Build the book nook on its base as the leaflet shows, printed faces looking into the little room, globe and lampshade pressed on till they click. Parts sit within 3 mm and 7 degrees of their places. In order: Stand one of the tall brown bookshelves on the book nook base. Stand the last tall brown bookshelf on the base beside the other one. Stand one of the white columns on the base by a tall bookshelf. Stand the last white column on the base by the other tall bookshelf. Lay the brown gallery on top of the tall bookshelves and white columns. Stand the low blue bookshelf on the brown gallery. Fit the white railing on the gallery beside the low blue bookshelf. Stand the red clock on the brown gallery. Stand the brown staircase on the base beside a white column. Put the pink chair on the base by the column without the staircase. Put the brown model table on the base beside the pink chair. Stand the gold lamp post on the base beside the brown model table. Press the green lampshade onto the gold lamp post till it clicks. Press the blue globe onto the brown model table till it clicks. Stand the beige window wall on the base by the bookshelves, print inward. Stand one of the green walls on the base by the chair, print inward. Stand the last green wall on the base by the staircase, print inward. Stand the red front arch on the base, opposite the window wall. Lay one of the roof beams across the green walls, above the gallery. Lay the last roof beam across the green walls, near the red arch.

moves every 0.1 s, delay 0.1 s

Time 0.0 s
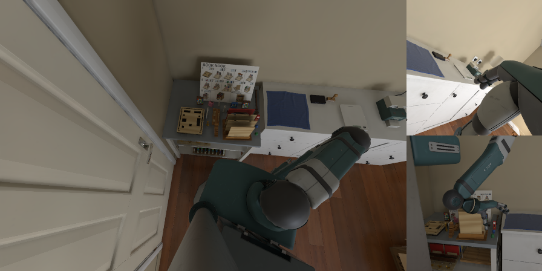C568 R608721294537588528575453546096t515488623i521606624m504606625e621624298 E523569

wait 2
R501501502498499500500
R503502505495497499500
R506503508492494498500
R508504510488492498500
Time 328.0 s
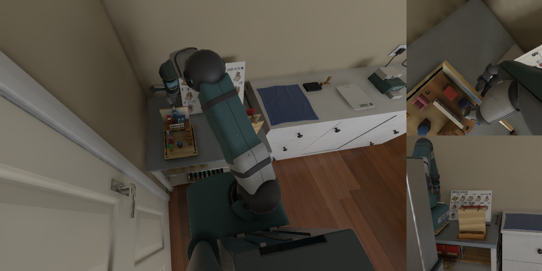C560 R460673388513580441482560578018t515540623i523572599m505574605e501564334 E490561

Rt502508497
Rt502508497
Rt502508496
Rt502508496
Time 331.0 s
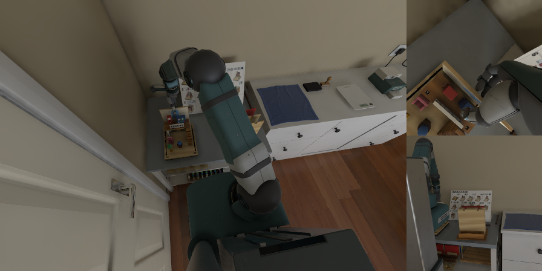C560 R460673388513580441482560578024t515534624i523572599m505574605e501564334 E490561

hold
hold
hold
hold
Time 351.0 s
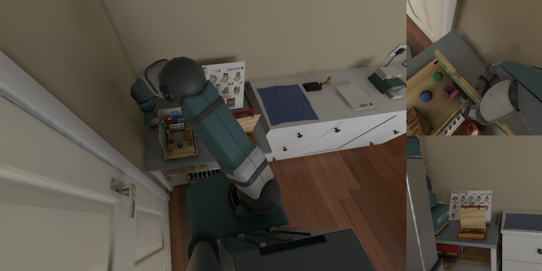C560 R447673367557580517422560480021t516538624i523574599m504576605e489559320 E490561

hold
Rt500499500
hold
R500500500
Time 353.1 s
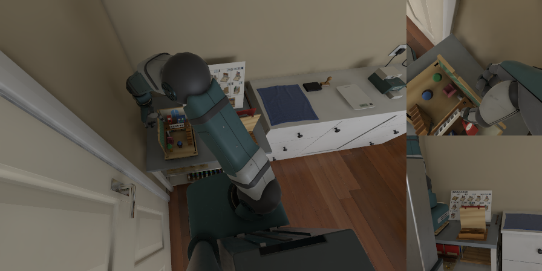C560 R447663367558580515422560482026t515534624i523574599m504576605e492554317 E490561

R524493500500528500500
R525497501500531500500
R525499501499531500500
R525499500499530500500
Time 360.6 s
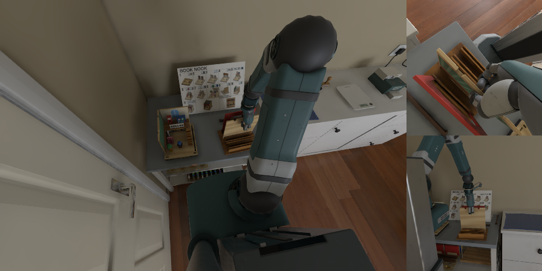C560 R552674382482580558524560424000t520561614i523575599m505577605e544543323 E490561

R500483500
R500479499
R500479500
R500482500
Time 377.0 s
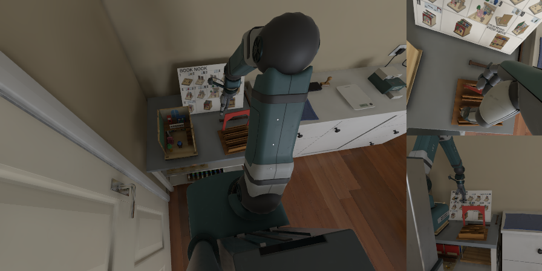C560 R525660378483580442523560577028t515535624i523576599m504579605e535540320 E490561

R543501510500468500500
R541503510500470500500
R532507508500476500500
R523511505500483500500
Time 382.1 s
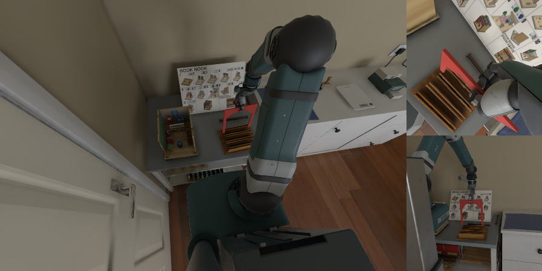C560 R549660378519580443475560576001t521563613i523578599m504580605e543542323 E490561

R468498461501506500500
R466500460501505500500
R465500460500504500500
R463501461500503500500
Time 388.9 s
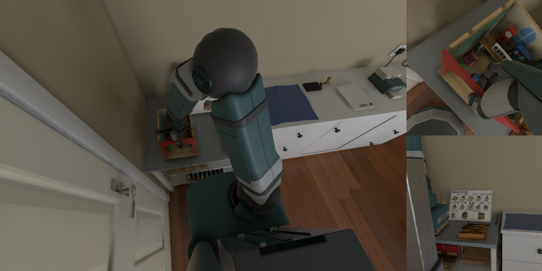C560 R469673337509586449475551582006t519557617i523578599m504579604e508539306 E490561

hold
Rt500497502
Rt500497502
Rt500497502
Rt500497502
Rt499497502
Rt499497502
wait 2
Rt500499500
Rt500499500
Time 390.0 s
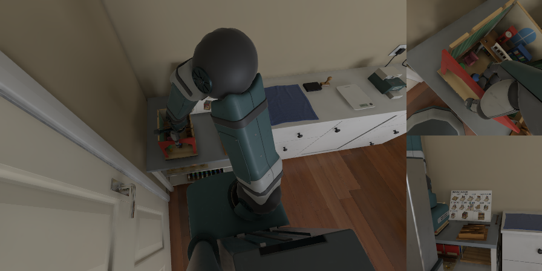C560 R469673337509586449475551582013t518550621i523578599m504579604e508539306 E490561

hold
Rt500499500
Rt500499500
Rt500499500
Rt500499500
Rt500498500
hold
Rt499498501
Rt499497501
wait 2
Rt500498500
hold
Rt500498501
Rt500497501
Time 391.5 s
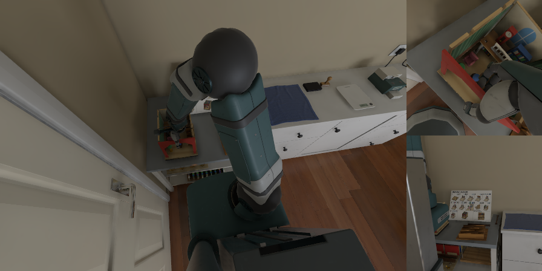C560 R469673337509586449475551582020t517543622i523578599m504579604e508539306 E490561

hold
hold
Rt499499500
Rt499499500
Rt499498500
hold
Rt500498500
Rt500498500
Rt500498501
Rt500497501
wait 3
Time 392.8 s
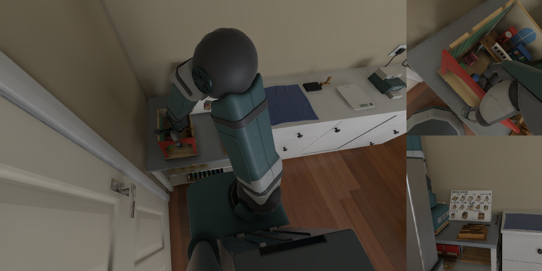C560 R469673337509586449475551582028t516536624i523578599m504579604e508539306 E490561

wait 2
Rt499499500
R500500502
R500500504
R500500504t500499500
R500499502
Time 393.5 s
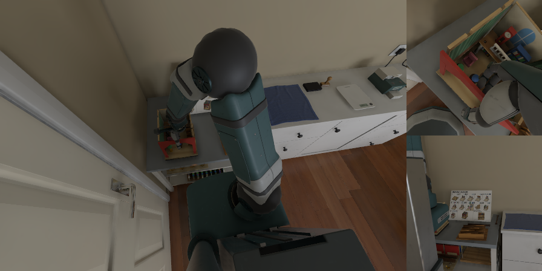C560 R469673338509586449475551582029t515535624i523578599m504579604e508539307 E490561

R500496500
R500492499
R500488500
R500485500
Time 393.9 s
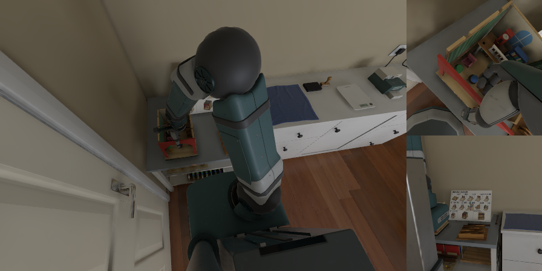C560 R469671338509586449475551582029t515534624i523578599m504579604e509539306 E490561

R500482500
R500482500
R500488500
hold
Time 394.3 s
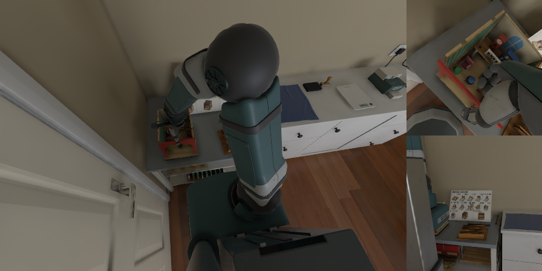C560 R469664338509586449475551582029t515534624i523578599m504579604e512536302 E490561

hold
hold
R500491500
R500482500
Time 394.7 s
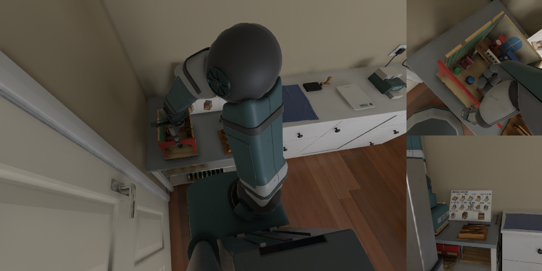C560 R469663338509586449475551582029t515534624i523578599m504579604e513535301 E490561

R501486500
hold
hold
hold
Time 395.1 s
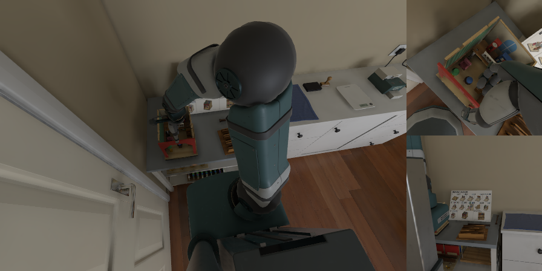C560 R469658338509586449475551582029t515534624i523578599m504579604e516533298 E490561

R500500499i500501500
Rt514505500i500508506m500503503
Rt538521491i501529513m500520513
Rt548538477i503550507m500544515
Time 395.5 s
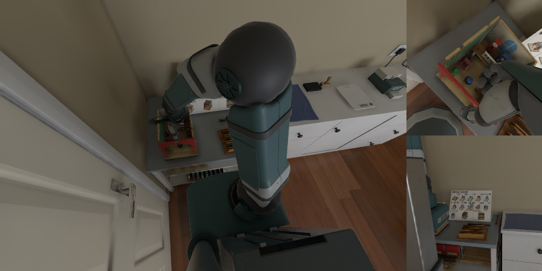C560 R469658338509586449475551582031t522536624i523582603m504581606e515533298 E490561

Rt536551462i504554492m500560501
Rt505553456i503534488m500548490
Rt495535469i501515490m500528485
Rt491517485i500504496m500510492
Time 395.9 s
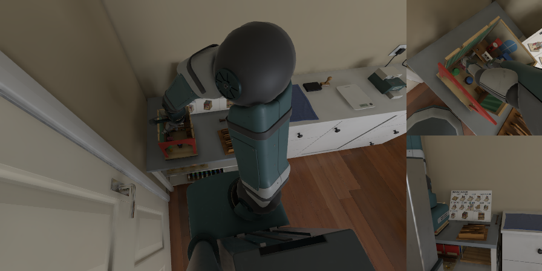C560 R469658338509586449475551582034t566593582i526639601m504644611e515533298 E490561

Rt496503499i496492508m500498502
Rt496487509i491462525m499462518
Rt489472514i491430528m500413506
Rt478459509i495420516m502406470
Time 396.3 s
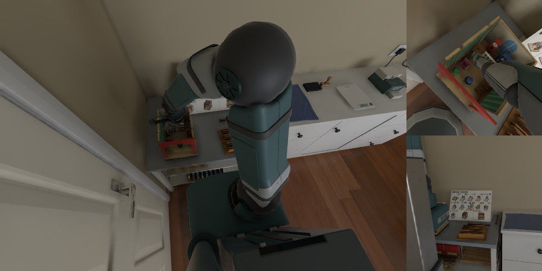C560 R469658338509586449475551582013t556596582i520620617m503627621e515533298 E490561

Rt469456497m503435453
Rt475467495i500473497
Rt484481494i500493498
Rt492492497i500497499m500499494
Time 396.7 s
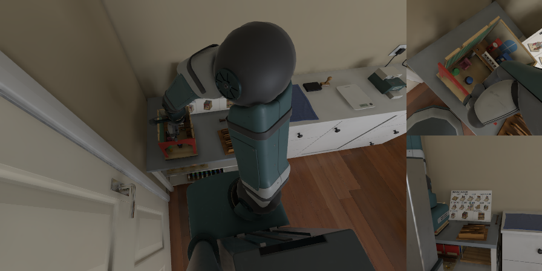C560 R469658338509586449475551582000t527549584i516553626m506544579e516533298 E490561

Rt503508504i502507502m500495496
Rt506509505i502507502m499498492
Rt506509505m499499492
Rt506509505i503504501m500499492
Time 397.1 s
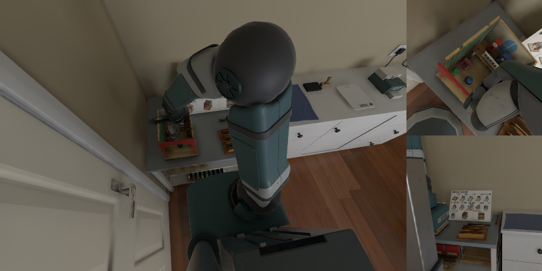C560 R469658338509586449475551582000t527552587i518558628m505541572e515533298 E490561

Rt506509504i503501500m500499493
Rt506508505i503500500
Rt506503506
Rt506499508i500496499
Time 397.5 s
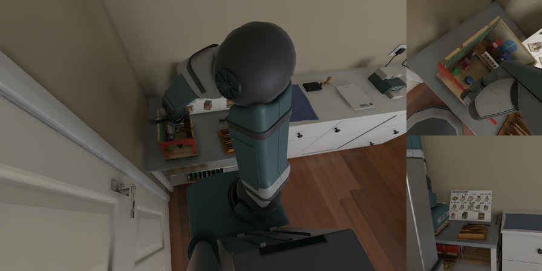C560 R469658338509586449475551582000t534561592i522561628m505540564e515533298 E490561

Rt506497509
Rt506496509
Rt507495508i500498499
Rt507493508i500498499
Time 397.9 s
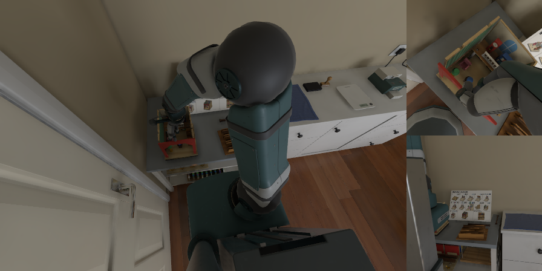C560 R469658338509586449475551582000t542557603i521557627m505540564e515533298 E490561

Rt507493507i500498499
R502498501500501500500t507494505i500497498
R509491503500506500500t506496504i500497498
R520487506499511500500t504497503i500496498
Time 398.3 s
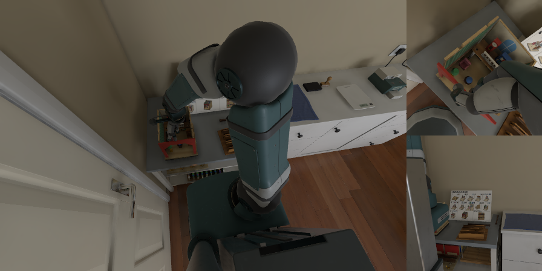C560 R470658339508586449476551582000t551549611i521553625m505540564e516533298 E490561

R536496511498519500500t502497503i499495497
R547509516498526500500t502497502
R552519517498530500500i499496497
R553523517498530500500t501498501i500497498
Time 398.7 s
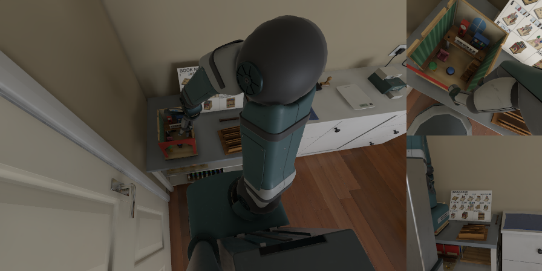C560 R485658344491584447503553584000t554545615i520548622m505540564e522531297 E490561

R552524517498530500500t501498501i500498498
R550525518498530500500
R549526521499530501500t501499501
R548527525499530501500
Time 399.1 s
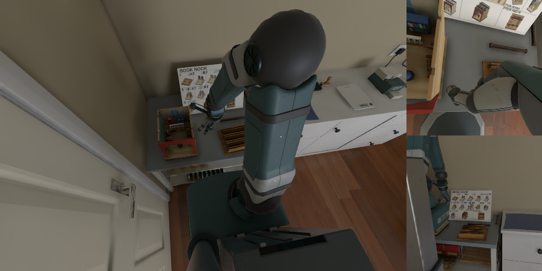C560 R506668352468583454540556573000t555543616i520545619m505540564e527534306 E490561

R546527530498530501500t501499501
R545528534498529501500
R542529537499527501500
R539529540499526501500t501499500
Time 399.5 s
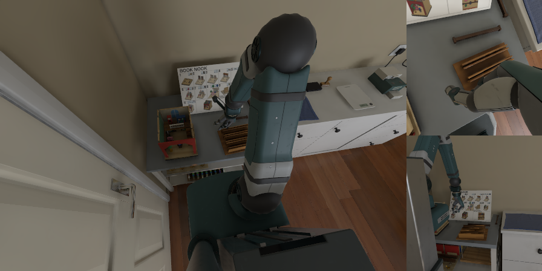C560 R524680366450581470566558547000t556542617i520545619m505540564e534541321 E490561

R536528543499524501500
R533528546499522500500
R530528547499520500500
R529529547500519500500
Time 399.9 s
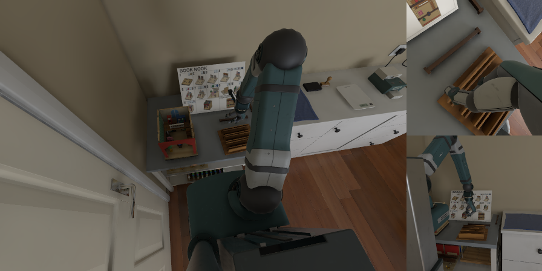C560 R539692385442580487578560519000t557542617i520545619m505540564e543554337 E490561

R526532544500518500500
R523534539500515500500
R516533528500510500500
R508530516500506500500t501500500
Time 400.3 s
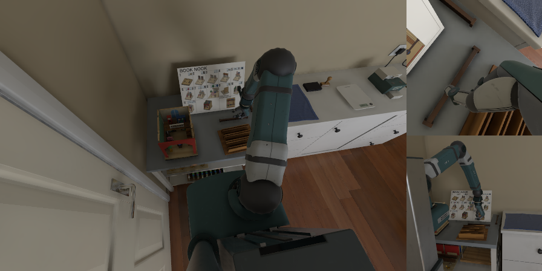C560 R549706403440580500580560500000t557542617i520545619m505540564e549572348 E490561

R503518506
R501506502
hold
hold
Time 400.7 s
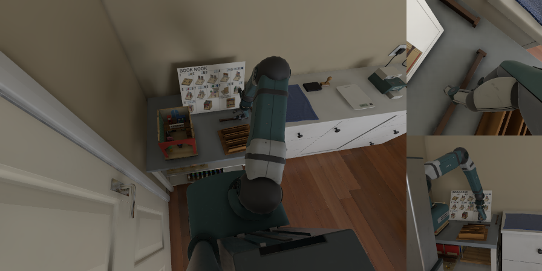C560 R551712406440580502580560497000t558542617i520545619m505540564e551580352 E490561

R499508499t500499500
R499516498
R499517499
R499514500
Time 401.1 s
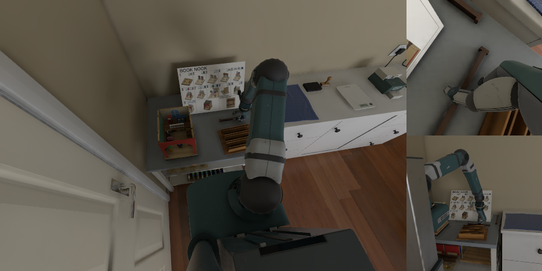C560 R551716406440580502580560497000t558541617i520545619m505540564e551583353 E490561

R500510499
R500507500
hold
hold
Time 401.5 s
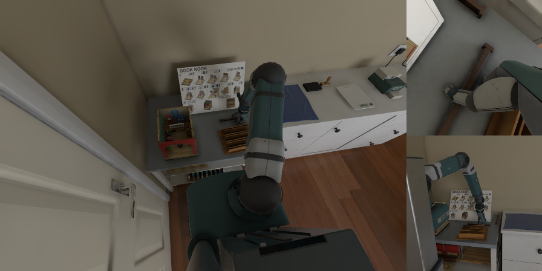C560 R550720406440580502580560497000t558541617i520545619m505540564e551587355 E490561

hold
Rt489506502
hold
Rt489506502
Rt489504502
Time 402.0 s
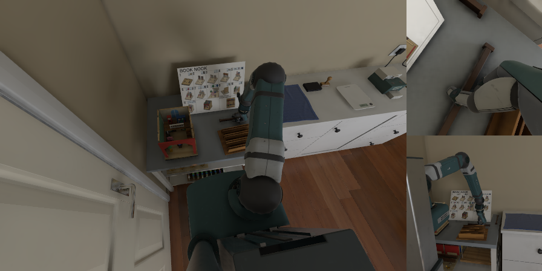C560 R550720406440580502580560497000t550544618i520545619m505540564e551587355 E490561

Rt489502502
Rt489499502i500499500
Rt489497502
Rt490499501
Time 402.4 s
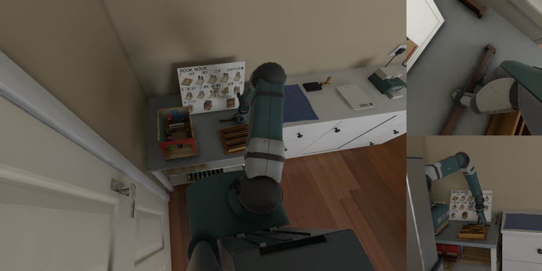C560 R550720406440580502580560497000t543546620i520546620m505540564e551587355 E490561

Rt491505499i500498500
Rt492511496
Rt492515494
hold
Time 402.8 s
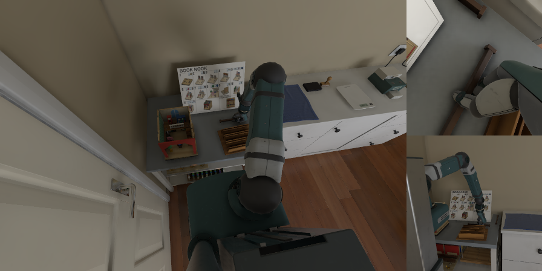C560 R551720406440580502580560497000t542545619i520545620m505540564e551587355 E490561

hold
R500497500
R500492500
R500488500
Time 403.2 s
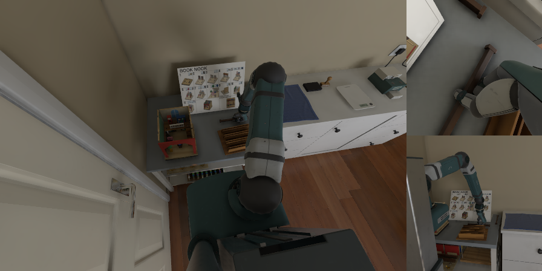C560 R550720406440580502580560497000t542548618i520547621m505540564e551586354 E490561

R500487500
R500491500
hold
hold
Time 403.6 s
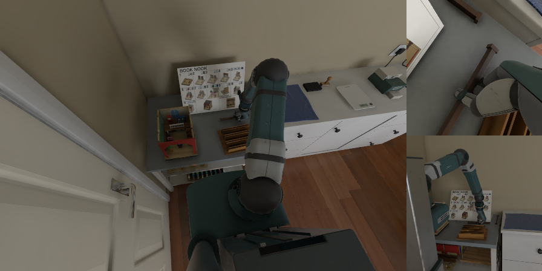C560 R550715406440580502580560497000t542548618i520548622m505540564e551582353 E490561

hold
R500489500
R500477500
R500464500
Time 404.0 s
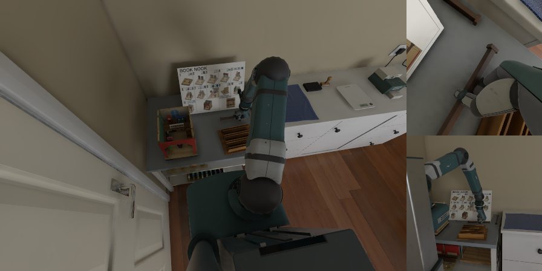C560 R550712406440580502580560497000t542548618i520548622m505540564e550581352 E490561

R499453500500499500500
R498445499500497500500
R496443499499496500500
R494442499499494500500
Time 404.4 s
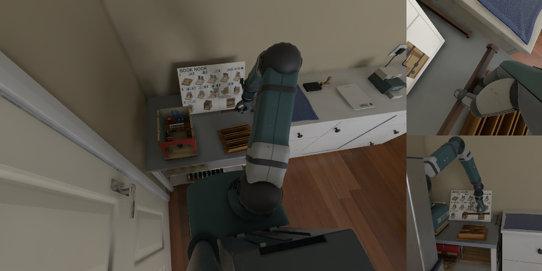C560 R550690406440580501580560499000t542549618i520548622m505540564e549567345 E490561

R492442498500491500500
R487443496500486500500
R482448494499481500500
R479462495499478500500
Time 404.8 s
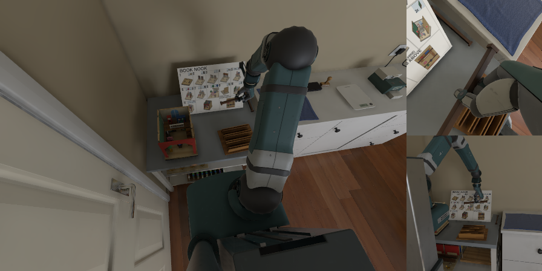C560 R545666404441580492579560513000t542549618i520548622m505540564e546552334 E490561

R478478495499476500500
R477490495499475500500
R477497495500475500500
R477500495500476500500
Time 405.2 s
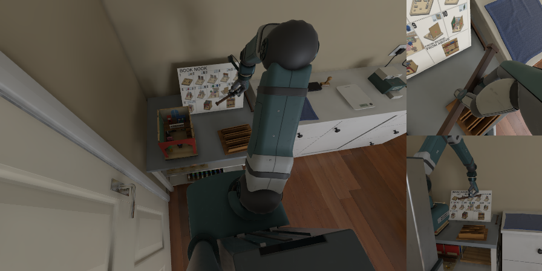C560 R536657401448580470569560540000t542549618i520548622m505540564e541547329 E490561

R477500495500476500500
R477500496500476500500
R477500496500476500500
R476500496500476500500
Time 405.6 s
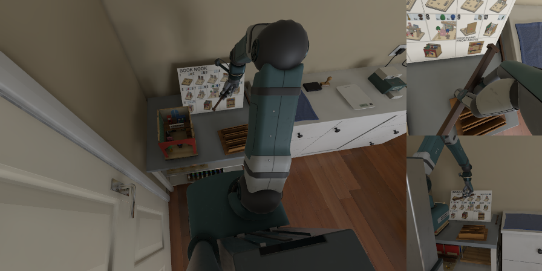C560 R526657398462580454550560562000t542549617i520548622m505540564e537547329 E490561

R476500496500476500500
R477500496500476500500
R476499497500476500500
R476499497501476500500
